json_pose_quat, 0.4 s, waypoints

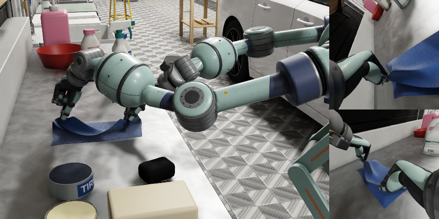R 609 301 950, 13 64 -76, 98 -21 -2, 0, tips 17 38 125, 17 53 126, 6 44 64, -10 42 57. L 760 416 964, 19 33 -92, -87 50 0, 0, tips 15 -36 125, 17 -51 126, 6 -45 63, -11 -43 56. Camera -75 1180 1419, 50 -78 -37, -85 -53 -1
{"right": {"position": [0.609, 0.301, 0.950], "rotation": [0.223, -0.732, -0.586, -0.266], "gripper": 0.000, "thumb": [0.017, 0.038, 0.125], "index": [0.017, 0.053, 0.126], "middle": [0.006, 0.044, 0.064], "ring": [-0.010, 0.042, 0.057]}, "left": {"position": [0.760, 0.416, 0.964], "rotation": [0.171, -0.492, 0.848, 0.096], "gripper": 0.000, "thumb": [0.015, -0.036, 0.125], "index": [0.017, -0.051, 0.126], "middle": [0.006, -0.045, 0.063], "ring": [-0.011, -0.043, 0.056]}}

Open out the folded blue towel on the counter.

{"right": {"position": [0.611, 0.298, 0.960], "rotation": [0.228, -0.731, -0.588, -0.261], "thumb": [0.018, 0.063, 0.115], "index": [0.022, 0.028, 0.115], "middle": [0.006, 0.045, 0.063], "ring": [-0.010, 0.043, 0.056]}, "left": {"rotation": [0.169, -0.487, 0.852, 0.096], "thumb": [0.017, -0.061, 0.116], "index": [0.021, -0.029, 0.115], "middle": [0.006, -0.044, 0.063], "ring": [-0.011, -0.042, 0.056]}}
